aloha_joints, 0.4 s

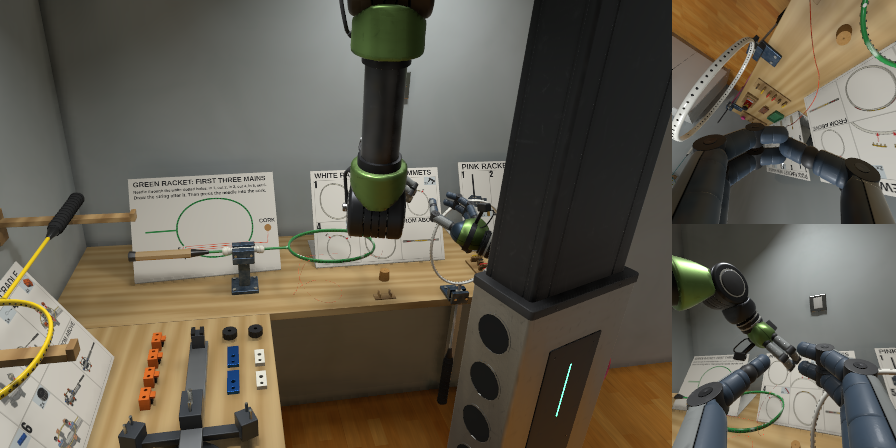R joints -95 -40 95 -122 -71 -146, 293 -115 1112, 96 -3 29, -3 -100 0, 29, tips 0 -24 145, 12 22 146, -12 22 146. L joints -35 2 99 -1 -58 -115, 460 -139 1058, -6 -66 -75, 95 19 -24, 0, tips 0 5 128, 12 -5 130, -12 -4 130. Torso joints 845. Base. Camera -555 660 1561, 79 -45 -42, -49 -87 3
[-0.605, 0.037, 1.730, -0.010, -1.014, -2.003, 0.00, 0.000, 0.005, 0.128, 0.012, -0.005, 0.130, -0.012, -0.004, 0.130, -1.656, -0.703, 1.653, -2.133, -1.245, -2.555, 0.23, 0.000, -0.024, 0.145, 0.012, 0.022, 0.146, -0.012, 0.022, 0.146, 0.845, 0.000, 0.000, 0.000]

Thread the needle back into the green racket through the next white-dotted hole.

[-0.501, 0.047, 1.614, 0.578, -0.738, -2.605, 0.00, 0.000, 0.003, 0.127, 0.012, -0.003, 0.129, -0.012, -0.003, 0.129, -1.659, -0.703, 1.653, -2.131, -1.247, -2.556, 0.23, 0.000, -0.024, 0.146, 0.012, 0.022, 0.147, -0.012, 0.022, 0.147, 0.845, 0.000, 0.000, 0.000]
